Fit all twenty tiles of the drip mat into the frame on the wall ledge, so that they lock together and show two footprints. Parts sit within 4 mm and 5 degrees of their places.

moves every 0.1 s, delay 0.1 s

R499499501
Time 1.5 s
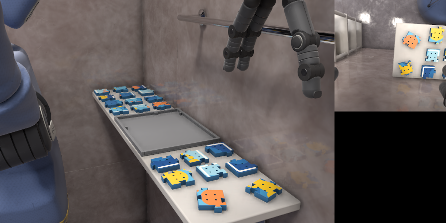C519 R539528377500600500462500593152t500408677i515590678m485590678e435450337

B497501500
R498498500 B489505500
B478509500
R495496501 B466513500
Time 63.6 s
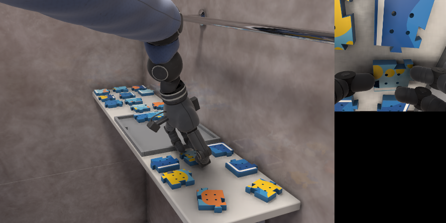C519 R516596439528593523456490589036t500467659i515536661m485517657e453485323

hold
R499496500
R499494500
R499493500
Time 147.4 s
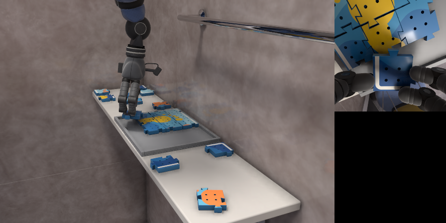C519 R469588501488599491499491400039t500467659i515535662m485522657e474444416

R488503516500476499500e494493531
R492506510500486499500e498501519
R496508505500494500500
R499505502t500508497i500486494m500501500
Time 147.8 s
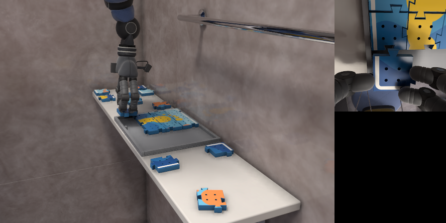C519 R464589508493599487534490406039t500467659i515535662m485522657e471440429

R499501501t500505499i500488496m500503502
Rt500504499i500489496m500504502
hold
hold
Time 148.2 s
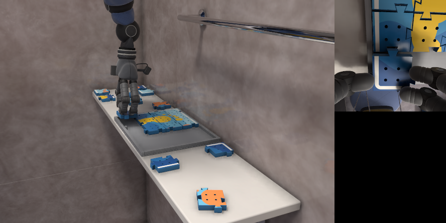C519 R464591509493599487535490407040t500466660i515535661m485525659e471442430

Rt500506498
R499499501t500507497m500499499
Rt500508497i500489496m500498499
R499499501t500509496i500488495
Rt500508497i500489496
Rt500507497m500501500
Rt500505498i500491497m500502501
R499500500502499499500
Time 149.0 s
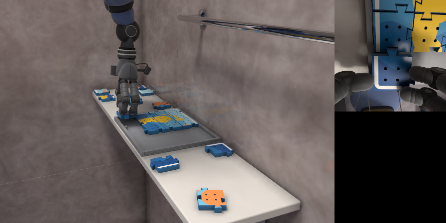C519 R464591509493599487535490407040t500466660i515534661m485524658e471442430

R499501499505499499500e508511481
R499502499505499499500t500507497i500490496m500500499e511518477
R498502499503500499500t500508497i500489496m500499499
R498502500t500509496m500498499e506513493
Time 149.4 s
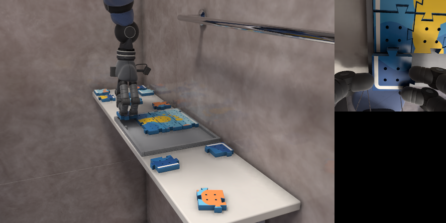C519 R464592508494599492536495407041t500466660i515534661m485526659e474445424

R499502501t500510496i500487495m500497499
R499504500t500511495m500497499
R499504501
R499503501t500508497i500488496m500501501
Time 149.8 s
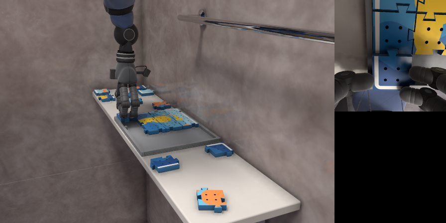C519 R464594508494600493536495407040t500467660i515535661m485523658e475448423

Rt500505498i500490496m500503501
Ri500489496
Rt500506498i500488496m500502501
Rt500507498m500500501
Rt500509497i500486495m500499500
R500500501m500498500
R501500501t500510496i500485494
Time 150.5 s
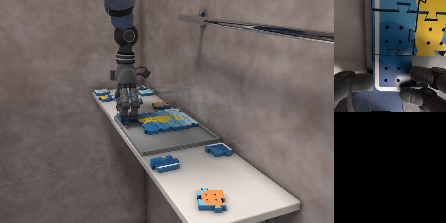C519 R464595509494600493536495407039t500467660i515535661m485523657e475449423

hold
Rt500509497i500486495m500500501
Rt500506498i500489496m500503501
Rt500505498m500504501
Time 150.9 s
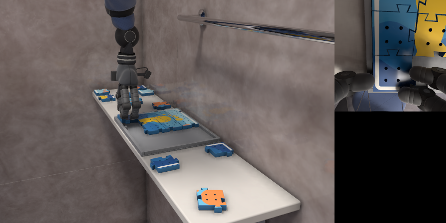C519 R465595509494600493536495407039t500467660i515535661m485522658e475449423

hold
hold
R499498500t500503499i500495498m500500501
R499497500t500501500i500500501m500499500
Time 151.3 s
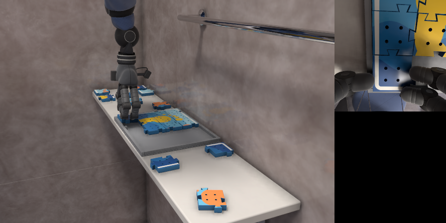C519 R464595509494600493536495407041t500467660i515535661m485526658e475449423

R499496501t500499500i500502503m500500499
R499495501t500497500i500503505m500502500
R499494500t500494501i500505508m500507500
R499493500t500494503i500503505m500510505
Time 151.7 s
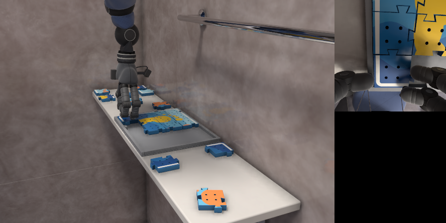C519 R465594509494600493536495407044t500465660i515538665m485526658e475449423

R498492501t500497502i500500499m500509505
R498491501i500497495m500506504
R499492500
R499494500
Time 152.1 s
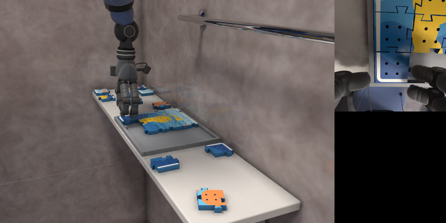C519 R464591509495600493536495407053t500461662i515538665m485536663e475447422

hold
hold
hold
R498493502
R496488506
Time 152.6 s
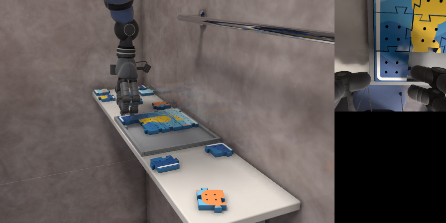C519 R464590509494600493536495407052t500461662i515537664m485536663e474446422

R492489521501500498500
R487494537501500496500e495498534
R481498550501500495500e492500548
R477500554501501495500e491503552
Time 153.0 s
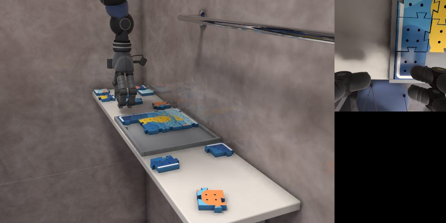C519 R461586520498600494535495407053t500461662i515537664m485536663e473444429

R477502555502501495500e490506552
R478503555503501495500e488506552
R480503554503501494500
R479501554502501494500
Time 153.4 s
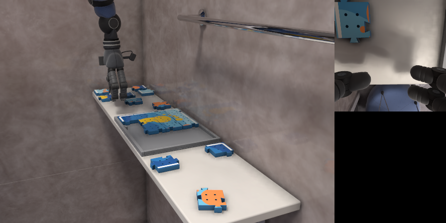C519 R452588543505600496534495406053t500461662i515537664m485536663e468445452

R477502557502500494500
R478504557502500495500
R482504549502501495500
R489503538502501496500e482507534
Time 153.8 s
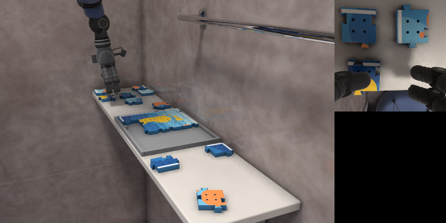C519 R444589567512599498532494406053t500461662i515537664m485536663e459448475

R494505523
R496506511
R498504503501499499500
R499501500
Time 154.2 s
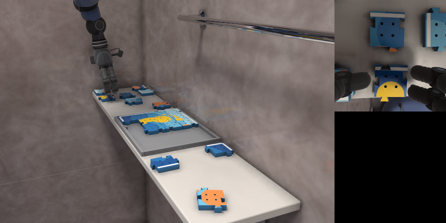C519 R441592576515599499532494405053t500461662i515537664m485536663e453451486

hold
hold
R499502499
R500506498500501500500
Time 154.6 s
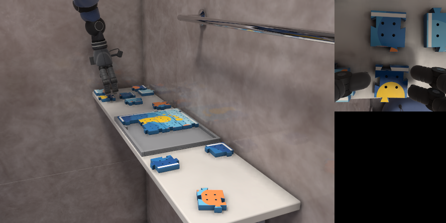C519 R441592576515599499532494406053t500461662i515537664m485536663e453451486

R500508498
R500508499
R500506499501500499500
R499504500
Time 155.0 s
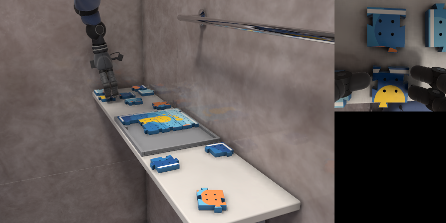C519 R442596575515599499531494405053t500461662i515537664m485536663e454454487

R499501500
hold
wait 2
Rt500509496i500492496m500492497
Rt500513496i500488496m500488497
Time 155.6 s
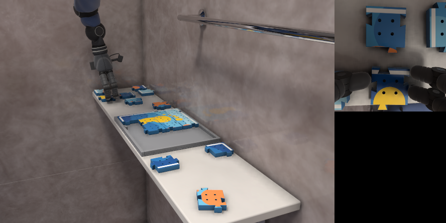C519 R442597575516599500531495405052t500461662i515537664m485536663e455454486

Ri500489497
Rt500497501i500503500m500501500
Rt500499500i500505501m500499499
hold
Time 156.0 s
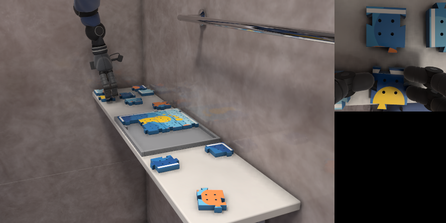C519 R442597575516599500531495405043t500466661i515529661m485534662e455454486

Rt500503497i500500498m500497497
Rm500497498
hold
hold
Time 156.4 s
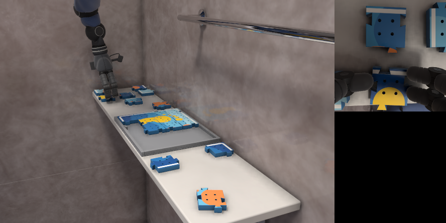C519 R442597575516599500531495405044t500466659i515531659m485534661e455454486

Ri500499500m500495499
R499498500t500504498m500495498
R500498500i500498500
R500498500t500506498i500497499m500492497
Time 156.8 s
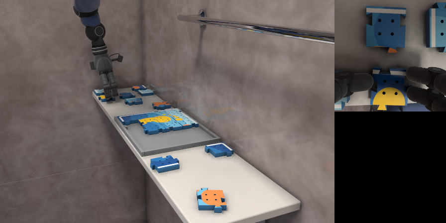C519 R442597575516599500531495405044t500466659i515530659m485534661e455454486

R500497500t500507498i500497499
Ri500497499m500491497
R499496500t500508498i500497500m500490497
R499494500m500489497
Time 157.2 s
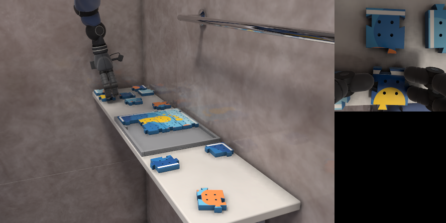C519 R442596575516599500531495405042t500466659i515527658m485535661e455454486

R499492500t500509497i500498500m500488496
R499491501
R499490500t500509496i500498499m500486495
R498490500
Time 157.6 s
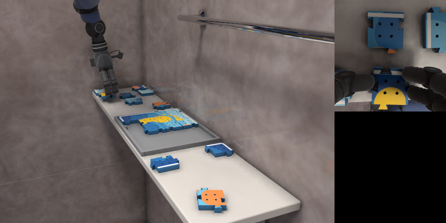C519 R442593575516599500531495405040t500467659i515525658m485535661e454452486

R498492500t500510496i500498499m500485495
R499495500499500500500
hold
R499499500t500508497m500486495
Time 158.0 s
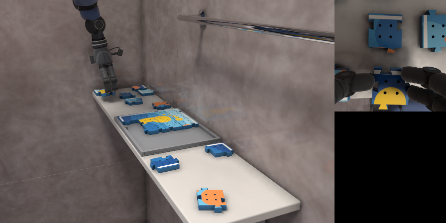C519 R442591575516599499531494405039t500467659i515523657m485535661e454450485

Rt500505498i500503501m500489496
R499497499500501500500t500504498
R499492498500503500500
R502490491500510500500i500502501
R506492480500521500500t500506498i500500501
